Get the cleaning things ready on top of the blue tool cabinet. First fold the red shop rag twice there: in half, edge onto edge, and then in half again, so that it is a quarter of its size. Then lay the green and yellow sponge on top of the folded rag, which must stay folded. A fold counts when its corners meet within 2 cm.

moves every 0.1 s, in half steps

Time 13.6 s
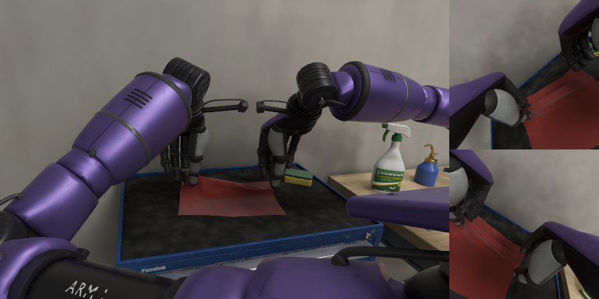C519 R540595458498600499483500599052t526543718i536621719m507621719r478622713l452625691e669532432 L479595450502600500517500401000t526430718i536407721m507412719r478412713l452408691e431572317

hold
hold
hold
hold
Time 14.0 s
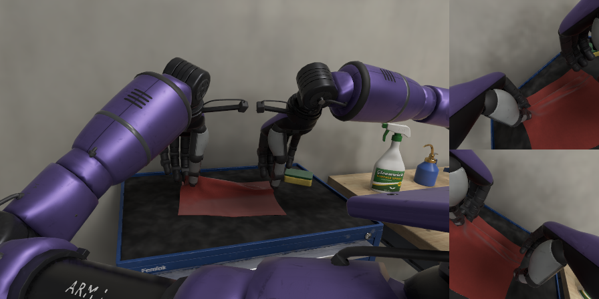C519 R540595458498600499483500599052t526543718i536621719m507621719r478622713l452625691e669532432 L479595450502600500517500401000t526430718i536407721m507412719r478412713l452408691e431572317

hold
hold
hold
hold
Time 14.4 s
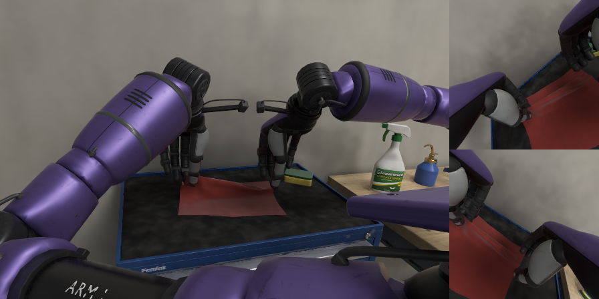C519 R540595458498600499483500599052t526543718i536621719m507621719r478622713l452625691e669532432 L479595450502600500517500401000t526430718i536407721m507412719r478412713l452408691e431572317

hold
hold
hold
hold
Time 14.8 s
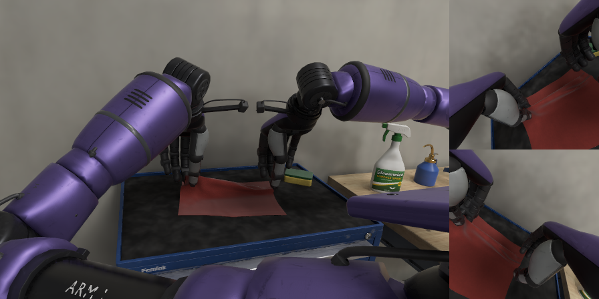C519 R540595458498600499483500599052t526543718i536621719m507621719r478622713l452625691e669532432 L479595450502600500517500401000t526430718i536407721m507412719r478412713l452408691e431572317

hold
hold
hold
hold
